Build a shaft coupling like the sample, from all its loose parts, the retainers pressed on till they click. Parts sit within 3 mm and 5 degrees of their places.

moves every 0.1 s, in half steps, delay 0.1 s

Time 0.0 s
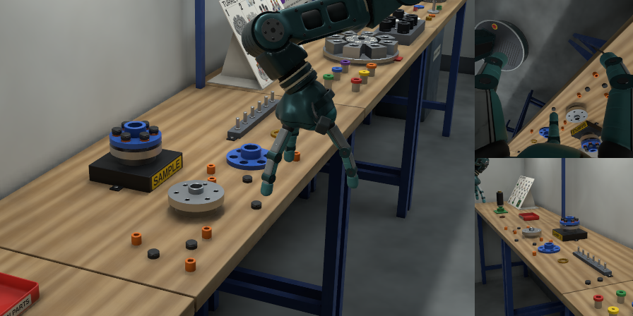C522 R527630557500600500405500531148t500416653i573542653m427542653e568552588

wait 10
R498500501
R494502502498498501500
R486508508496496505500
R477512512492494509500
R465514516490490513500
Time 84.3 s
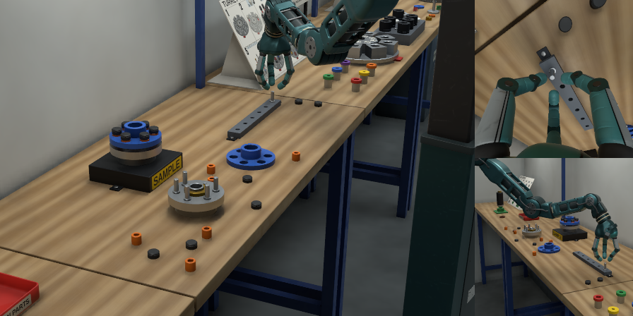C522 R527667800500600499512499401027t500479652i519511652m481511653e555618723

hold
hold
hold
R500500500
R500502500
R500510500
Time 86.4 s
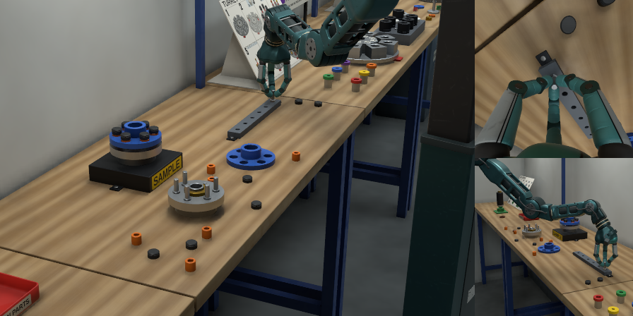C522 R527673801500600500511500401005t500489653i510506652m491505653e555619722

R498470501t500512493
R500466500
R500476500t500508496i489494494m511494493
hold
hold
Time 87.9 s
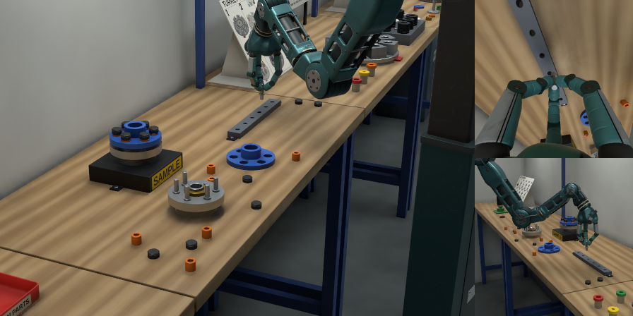C522 R517658766500600501530501404004t500490652i510506652m491505652e554632703

R467492385497484500500
R468494387499482498500
R468496387500482500500
R468498387498484501500
R468498387497484500500
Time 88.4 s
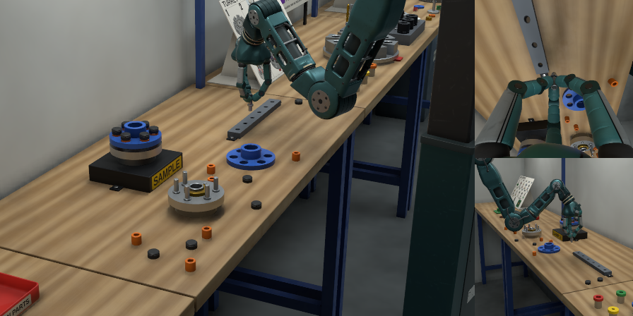C522 R508656736500600501544501410004t500490652i510506652m491505652e555639687

R468498389497482500500
R469500391497482500500
R469500391497484500500
R469500388499484498500t500510495i487492493m513492492
R469500388500484500500t500511494i486491491m515491491
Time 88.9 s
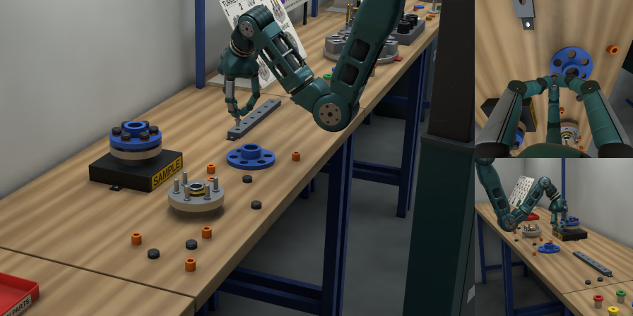C522 R500656707500600500557500418004t500490652i510506652m491505652e556642675

R469502388498484501500t500512493i485491490m516491490
R468502389498482501500i485491490
R469504391497482500500
R472504389497484500500
R473504390497484500500
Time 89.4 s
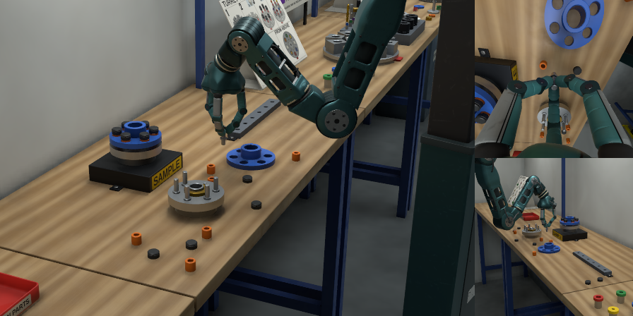C522 R492656677500600500569500428004t500490652i510506652m491505652e554642666

R472506389500484500500t500510495i488492493m513492492
R472510391500484500500t500509496i489493494m512493493
R474514405498482501500t500508496i490494494m511493493
R479518421497484500500t500510495i488493493m513492492
R485520446497488500500t500511494i486492491m514491491
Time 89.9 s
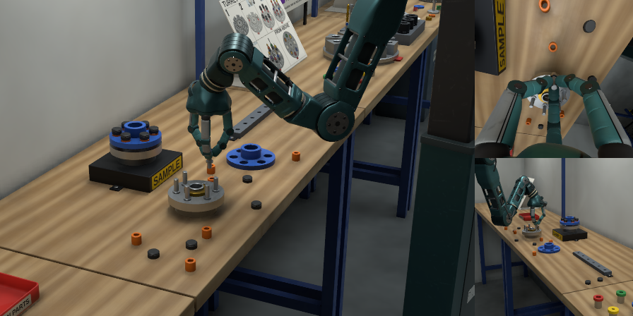C522 R485659650500600501579500439005t500489652i510506652m491505652e550640656

R491520467498490501500t500513493i485491490m516490490
R496516488i485491490m516490490
R500510497t500509495i490494494m511493493
R501504502
Ri490493494
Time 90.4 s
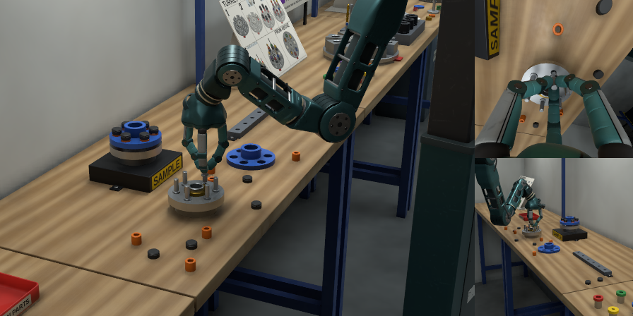C522 R483663643500600500583500444005t500490652i510506652m491505652e550640654

Rt500509496i490493494
hold
R500500500
R500502500
R499506498
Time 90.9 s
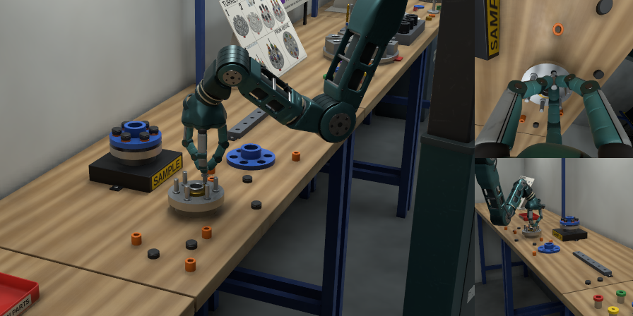C522 R483663643500600500583500444005t500489652i510506652m491505652e550640654

R499508498
R500508500
R501510502
R501510502
hold
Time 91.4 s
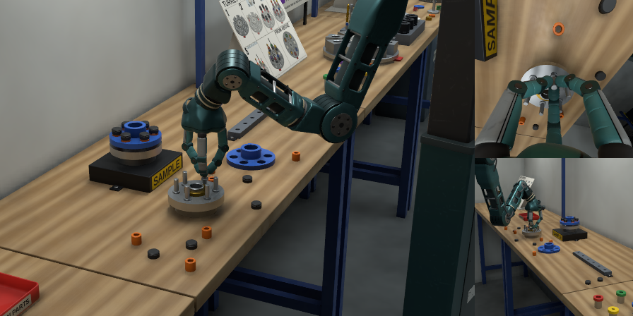C522 R483666643500600500583500444005t500489652i510506652m491505652e551640654

R500502500t500509495i490493494m510493494
hold
hold
R500504500i490493494m511493493
R500510500t500507497i493495496m508494496
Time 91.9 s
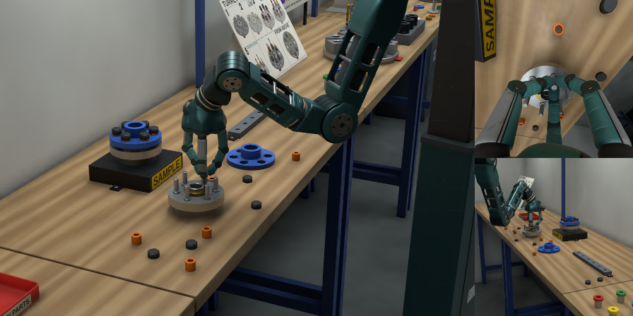C522 R483666643500600500583500444005t500490652i510506652m491505652e551640654

R500510500t500502499i497498499m503498499
R500508500t500499500i501500500m499500500
Rt500499500i501501500
Rt500498499i502501499m498501499
R500500500t500498500i502501500m498501500
R500498500t500494500i505503500m494504500
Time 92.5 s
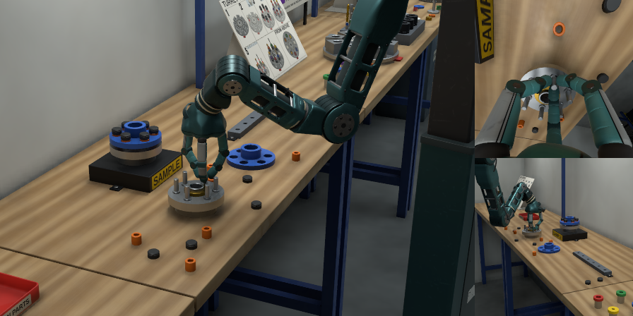C522 R483668643500600500583500444009t500487652i512507652m489506652e552640654

R500494500t500494500
R500488500
R501480502t500498500
R501472504t500497500i502501500m497502500
R501462522500496500500t500494500i506503500m494503500
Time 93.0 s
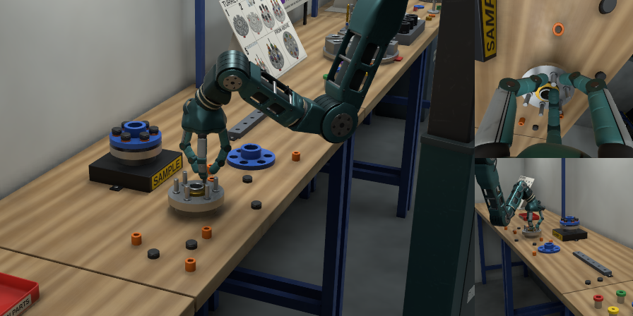C522 R483665643500600500583500444021t500481652i516509652m484509653e551640654

R505462544500492500500
R512486570500488500500
R517520587500486500500
R515548571500484500500
R511562542500484500500
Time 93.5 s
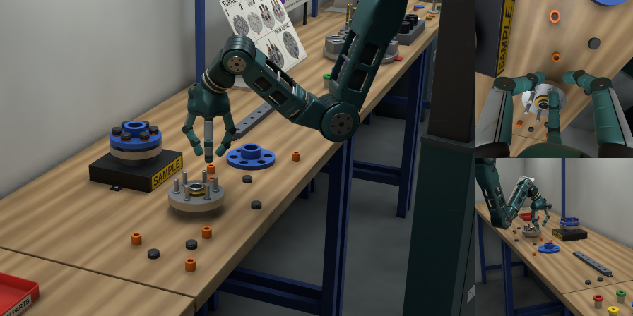C522 R485663659500600500587500452034t500475652i522513652m478513653e553641659

R506556515500488500500
R502538503500492500500
R499518498
R500506500
R500500500501500502500
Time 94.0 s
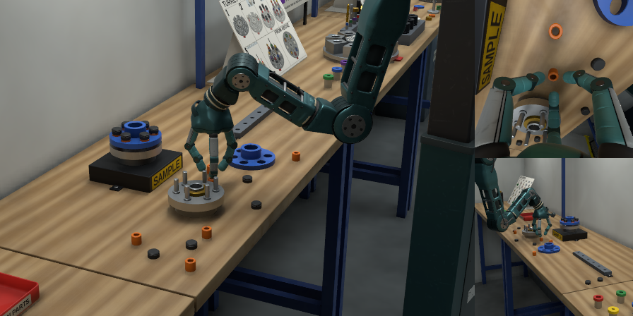C522 R486673662500600499591500459034t500475652i522513652m478513653e561644663

hold
hold
R500500500
hold
R498506501
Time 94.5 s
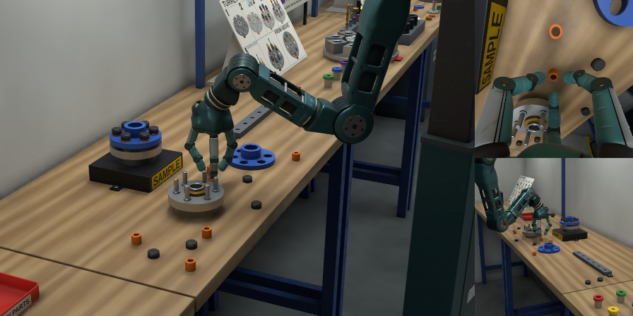C522 R486673662500600500591500459034t500475652i522513652m478513653e562644663

R498518501
R498526501
R500528500
R500524500t500504500i496498500m505497500
R502516499
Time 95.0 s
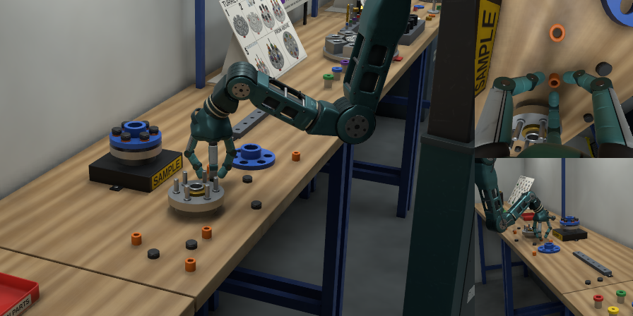C522 R486678662500600500591500459034t500475652i522513652m478513653e563644663

R500506500t500504500i496498500
R500502500t500504500i496498500m505497499
Rt500504500i496498500m505497499
Rt500504500i496498500m505497500
Rt500504500i496498500m504498500
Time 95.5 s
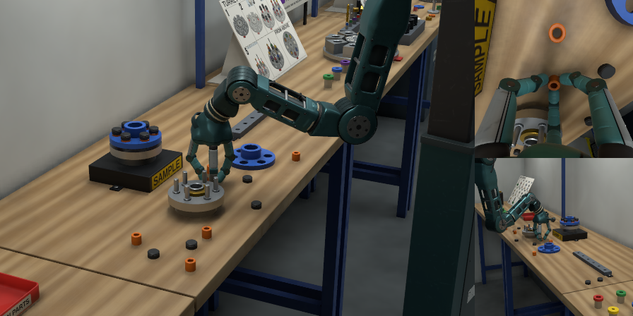C522 R486680662500600500591500459019t500482652i516509652m486508652e564644663

Rt500502500i498499500m499500500
R500498500t500504498i494496497m506497497
R500496500t500508496i488493493m512493493
R498488501t500510495i486492492m514492492
R498480501t500507496i489494494m511494494
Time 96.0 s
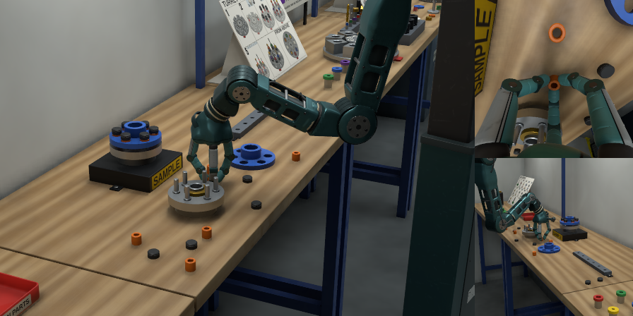C522 R486679662500600500591500459015t500484652i514508652m487507652e564644663

R500472500
R501464502
R501468502
hold
R500496500
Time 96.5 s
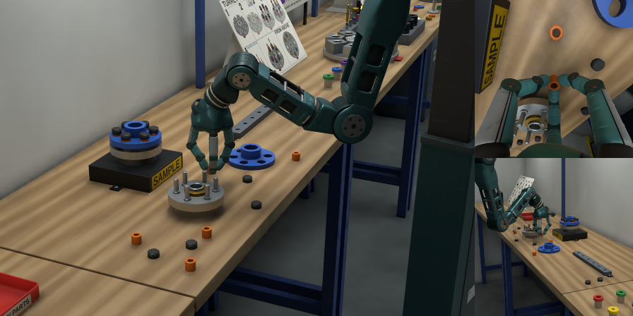C522 R486672663499600500591500459015t500484651i514508652m488507652e561644663

hold
hold
R496476491
R489454478
R472444456
R457444432
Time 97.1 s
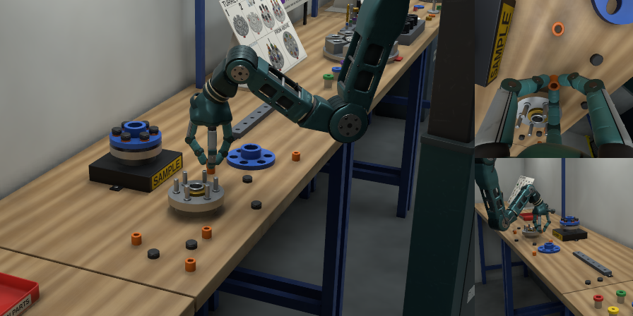C522 R485667661499600500591500459015t500484651i514508652m488507652e558643662

R446454413
R443470406
R450488413
R460502430t500508497m511493494
R475514453t500509496i487493493m512492492
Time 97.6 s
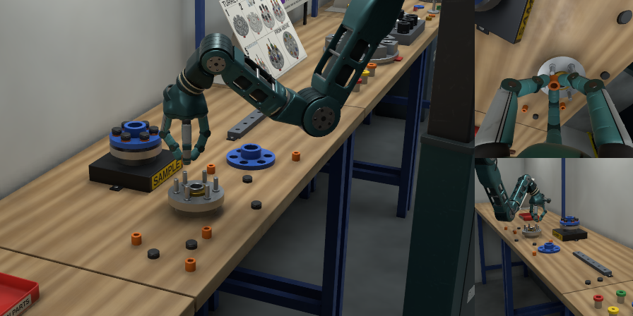C522 R472657639500600500591500459015t500484651i514508652m488507652e541635651

R485518474498502501500t500510496i486492492m514491492
R494516489t500511495i485491491m515491491
R498510497m514491491
R500506500
hold
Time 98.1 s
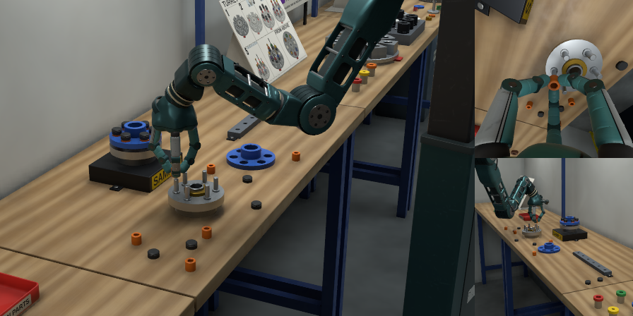C522 R468661632500600500591500458014t500484651i514508652m488507651e538633648

hold
R501502502
R501504502
R501508502
R500508500
R502508499
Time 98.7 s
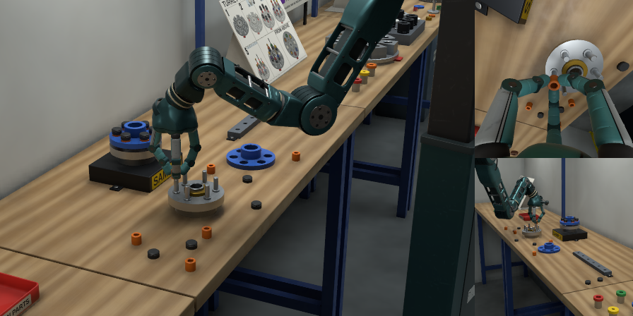C522 R468662632500600500591500458014t500484651i514508652m488507651e539634648

R502508499
hold
R500502500
hold
hold
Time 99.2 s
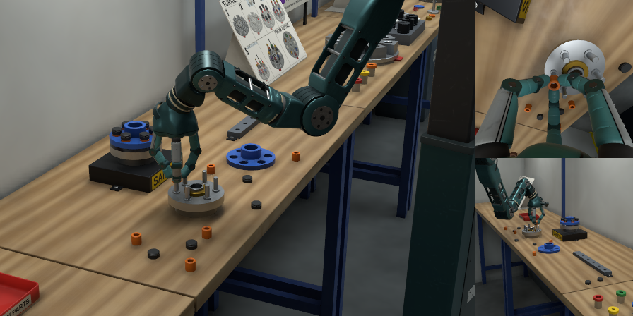C522 R468664632500600500591500458014t500484652i514508652m488507651e540634648

R500510500
R500520500
R500524500
R500520500t500508496i489493494m511493494
R501516502t500503499i496498498m504498498
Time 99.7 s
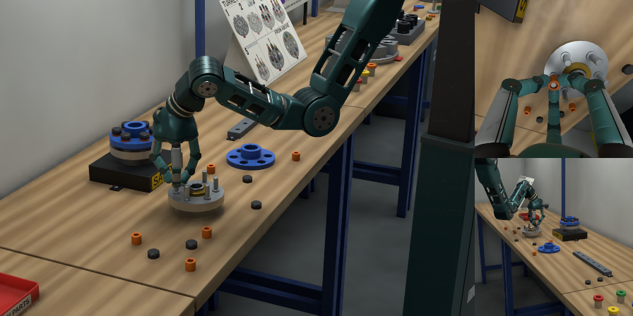C522 R468667632500600500591500458014t500484652i514508652m488507651e541635649

R501510502t500499500i501500500m499500500
R500504500t500499500i501501500m499501500
Rt500498500i501501500m499501500
Rt500497500i502501500m498501500
R500498500i503502500m498501500
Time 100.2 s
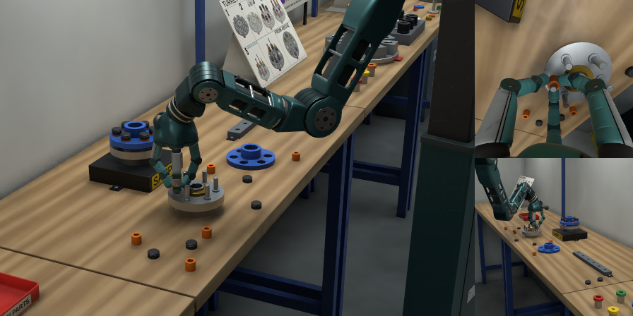C522 R468669632500600500591500458017t500482652i515509652m486508652e541635649

R500494500
R499488498m498501500
R499480498t500499500m497502500
R500470497t500497501i503502501m495503501
R506458485t500495501i504502501m495503501
